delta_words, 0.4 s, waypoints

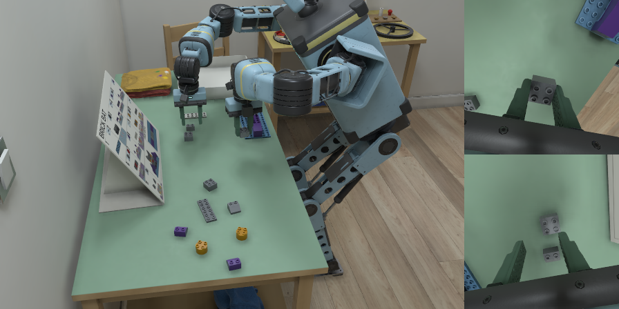R -155 822 1389, 1 100 0, -99 1 -12, 49. L 28 790 1266, 0 100 -1, 95 1 30, 31. Base. Camera 893, -1 57 82, 100 1 0

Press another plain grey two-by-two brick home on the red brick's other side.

R left 17 down 17 near 9 tipaway 0 L right 27 up 30 away 147 tipaway 1 cw 6 close 31 B500500500
